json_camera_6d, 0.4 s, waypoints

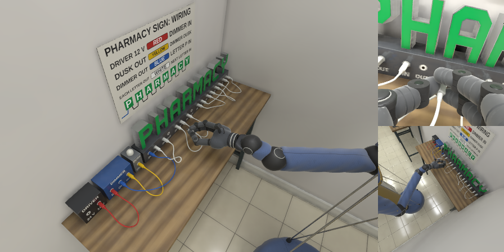R 20 21 940, -82 -19 55, 50 -71 50, 0, tips 0 -12 176, 15 0 175, -15 12 179. Base. Camera 1608, 1 -69 -72
{"arm": {"position": [0.020, 0.021, 0.940], "rotation": [-0.295, -0.681, -0.671, 0.498, -0.708, 0.500], "gripper": 0.000, "thumb": [0.000, -0.012, 0.176], "index": [0.015, 0.000, 0.175], "middle": [-0.015, 0.012, 0.179]}, "base": [0.000, 0.000, 0.000]}

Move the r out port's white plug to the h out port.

{"arm": {"position": [-0.019, 0.032, 0.941], "rotation": [-0.296, -0.681, -0.670, 0.497, -0.709, 0.501], "gripper": 0.000, "thumb": [0.000, -0.002, 0.172], "index": [0.015, 0.000, 0.174], "middle": [-0.015, -0.004, 0.172]}, "base": [0.000, 0.000, 0.000]}
